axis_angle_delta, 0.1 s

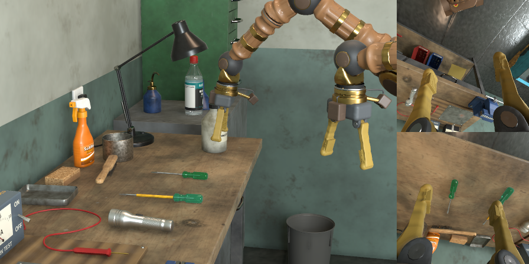R 335 -654 159, 10 -10 -99, 71 71 0, 100. L 426 -58 256, 0 0 -100, 0 100 0, 100. Camera 1391 859 661, -52 -81 -26, -84 54 0

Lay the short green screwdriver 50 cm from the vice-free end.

right position: -0.9 1.7 1.4; rotation: 0.58 0.80 0.14 2.4
left position: 0.0 0.0 0.0; rotation: -0.62 -0.78 0.00 0.1
